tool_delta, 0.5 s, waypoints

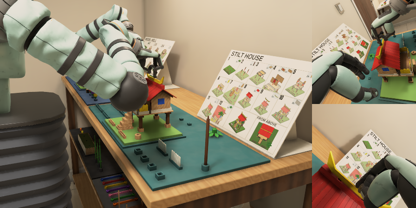R -3 188 989, 25 95 19, 87 -30 38, 0, tips 18 37 68, 15 40 104, 5 37 63. L -87 147 1145, -5 95 -31, -88 10 46, 30, tips 12 -18 105, 18 -61 105, 4 -60 106. Base. Camera 388, 0 28 96, 100 0 0

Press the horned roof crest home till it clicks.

R499498507500500500500t500500500i500500499m500500500 L500500500500500500501t500499500i500500500m500500500 B500500500
